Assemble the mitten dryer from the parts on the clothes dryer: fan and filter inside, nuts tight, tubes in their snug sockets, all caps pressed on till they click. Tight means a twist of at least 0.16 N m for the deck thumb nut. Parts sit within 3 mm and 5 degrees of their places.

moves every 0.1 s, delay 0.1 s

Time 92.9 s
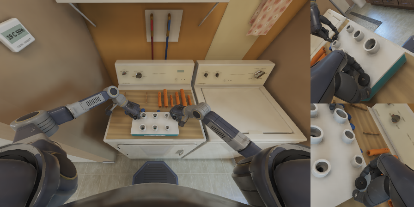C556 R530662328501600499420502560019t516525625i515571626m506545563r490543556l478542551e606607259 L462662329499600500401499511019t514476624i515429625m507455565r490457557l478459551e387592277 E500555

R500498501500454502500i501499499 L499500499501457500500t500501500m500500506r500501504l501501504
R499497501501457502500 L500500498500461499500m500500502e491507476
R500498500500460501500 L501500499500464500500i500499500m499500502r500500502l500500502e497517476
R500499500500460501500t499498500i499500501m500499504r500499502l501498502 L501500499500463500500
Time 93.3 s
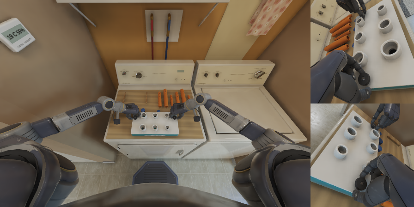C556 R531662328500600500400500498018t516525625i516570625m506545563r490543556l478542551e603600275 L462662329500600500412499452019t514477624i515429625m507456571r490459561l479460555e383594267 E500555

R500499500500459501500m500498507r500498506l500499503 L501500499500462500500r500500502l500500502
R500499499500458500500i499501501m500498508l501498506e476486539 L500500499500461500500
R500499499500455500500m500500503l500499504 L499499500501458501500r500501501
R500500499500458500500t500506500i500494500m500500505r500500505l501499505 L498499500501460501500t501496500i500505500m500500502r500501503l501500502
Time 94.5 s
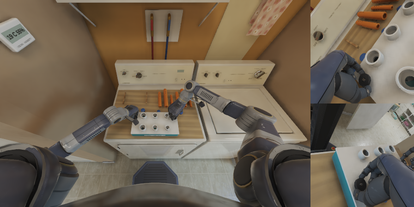C556 R531662328500600499414500448013t515527624i516566626m506543571r490541563l479540557e598597284 L462662329499600500445499417013t516473624i515433625m506456571r490460563l479461557e386604259 E500555

R500499500500540500500t502512497m500500497r500500497l500500498e519511465 L500500498499537499500t500490498m500500497l501499498e485452535
R501499500501538500500m500500497r500500497l500500498 L499500499500536500500m500500497r500500497l500500498
R501500500501538500500 L499501499500535500500
R501500499500540500500m500500497r500501497l500501498e511507470 L500500499500537500500m500500497r500499497l500500498
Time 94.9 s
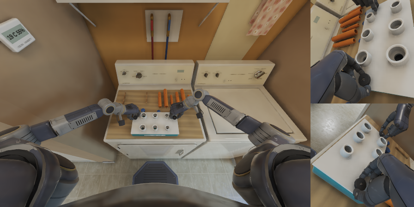C556 R530662328500600500400500506012t516527624i515566626m506543567r490540560l479540554e605602269 L462662329499600500409499458013t515472624i515433625m506456567r490460560l479460554e383589272 E500555

R502500499500542499500 L500500498500539500500
R502500499500543499500 L500500498499540499500m500500497r500499498l500499498
R501500499500544500500t500510498m500501498r500501498l500501498e486529467 L500500499499541500500
R501500499501544500500 L500500499500541500500
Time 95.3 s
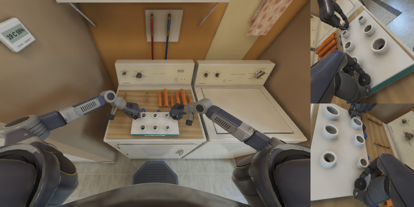C556 R530662328500600499423500564012t516528624i515567626m506543564r490541557l478541552e605610255 L463662329500600500401500515013t515472624i515432625m506456564r490459557l478460552e390591282 E500555

R501500499500547499500 L499500498500543500500t499492498i502511497m500499499r500499499l500499499e528494535
R502500499500549499500 L499500498500545500500t499495499i502509498
R502499499500550499500 L499500499500545500500t500498500i502506499m500499501r499499500l500499500e535491534
R502499499500547498500 L500500499500543501500t501497499i502508498m500500502r499499501l501500502
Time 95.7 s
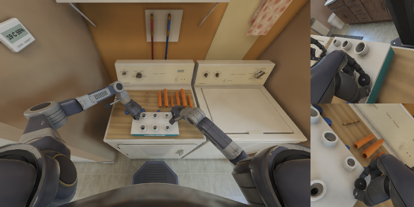C556 R530662328498600500484500599013t516528624i515567626m506544563r490542556l478542551e582628243 L462662329501600500432500573014t514473624i515432625m506455563r490458556l478458551e403588296 E500555

R502500498500530498500 L500500499500528501500i501508498m500500503r500500502l501501502
R502500498500511499500 Lt501495499i501509498
R502500498500502499500 Lt501493499i501510498m501500500
Lt501492499m500500499r500499499l500499499
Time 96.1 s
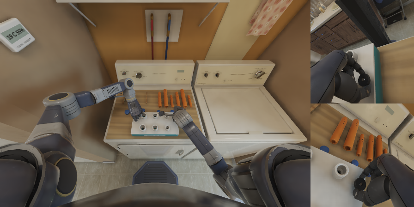C556 R530662328499600500521500598013t516527625i515567625m506544563r490542556l478542551e571633241 L463662328501600500459500591014t514473624i515432625m506455566r490458558l479459553e409587301 E500555

R500500498500500500500 Lt501491498i502512497m500500498r500499498
L499500499
Ll500500499
Lm500500499
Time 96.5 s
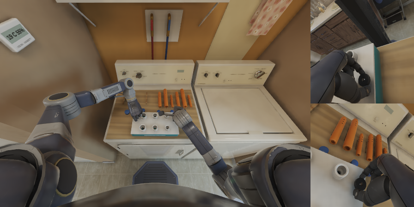C556 R530662328499600500522500597013t516527625i515567625m506544563r490542556l478542551e571633241 L463662329500600500459500591014t514473624i515433625m507455564r490457557l478458552e409587301 E500555

Rt500510497i502488497m500501500r500501500 Lt501493498i501510497
R501500498500497499500t500505499i501494499 L499500499501498500500t500497499i500505499
R502499498500495499500t500499500i500501500m500499500r500499500 L499500499501496500500t500501500i500499500m500500501
R502499498500483499500t500498500i500502500m500499500r500499500 L499500499500485500500t500502500i501498500
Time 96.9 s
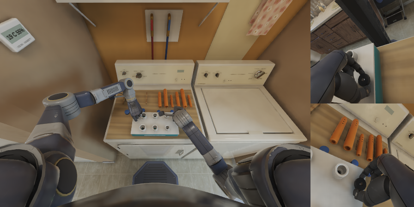C556 R530662328499600500519500598015t516527625i515568626m506545563r490542556l478542551e572632242 L462662329500600500458500591015t514473624i515431625m507455563r490457556l478458551e408587300 E500555

R501500498500466499500t500497500i500503500 L500500499500470500500t501503500i501497500
R501500498500455499500t500496500i500503500 L501500498501460500500t500503500e470508473
R500501498500451500500t500497500m500500501r500500501l500500501 L500499499501456500500
R500500499500451501500t499498500m500499506r500499502l500499503 L500500499500456499500e470508466
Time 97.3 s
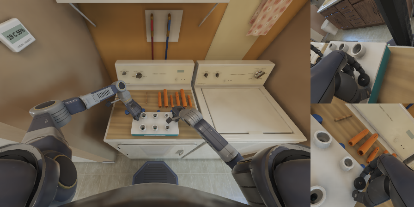C556 R530663328501600500461500592020t516523625i515571626m506544563r490542556l478542551e594620248 L462663329499600501416499555019t514476624i516429625m507455564r490457556l478458551e396591290 E500555

R501499500500453501500m500499507r500499505e543452536 L500500499500458499500i500499500
R501498500500455501500m500500506l501498505 L500500499500459500500t500501500m500501502r500501502l500500501
R501498500500456501500m500500505l500500503e515464537 L500500499500460500500
R501498501500456501500m500500502r500500502l500500503 L500500499500460500500i499500500m500500502l501501502
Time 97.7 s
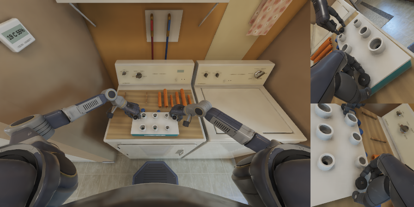C556 R531662328501600499412501547021t516522625i515572626m506543571r490541561l478540556e608602263 L462663329499600500400499495019t514477624i516429625m507456565r490458558l478458552e386592276 E500555

R500498501501457501500m500500502r500500502l500500502 L500500499501461500500r500500501l500500501e488501477
R499498501501458502500 L500500499501462500500m500500501r500500501l500500501e494511476
R499498501500459501500m500501502r500500502l501500501 L500500499500463500500i499498500l500500501
R500499500500459500500r500500502l501500501 L501500499500463500500e509532473
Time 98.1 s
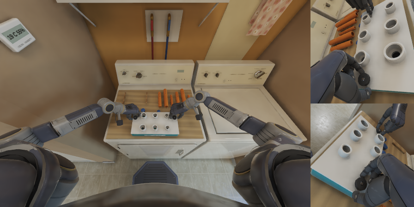C556 R530662328500600500401500484021t516522625i515572626m506543573r490541563l478540558e603597277 L462663329500600500419500441020t514477624i515429625m507456567r490458559l478459553e383596265 E500555

R500499500500458500500r500500502 L501500500500462500500
R500499499500456500500r500500502l500499501 L500500500500459501500i500499501
R500500499500455500500t500502500i500496500l500499501e468486538 L499500500500457501500t501499500i500500501m500500506r500501506l501502505
R500500499500465500500t500505500i500493500 L498499499500466501500t501496500i500505500m500500508r500502507l501502506
